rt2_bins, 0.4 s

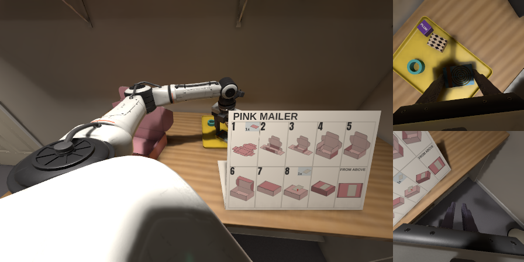R 437 -159 959, 37 8 -92, 0 -100 -9, 20. L 537 398 842, 21 4 -98, 20 -98 0, 88. Base. Head 54 38. Camera 120 70 1262, 46 64 -61, 81 -58 0

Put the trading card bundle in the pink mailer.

0 128 128 128 128 128 128 215 116 129 157 128 130 132 100 128 128 128 128 128
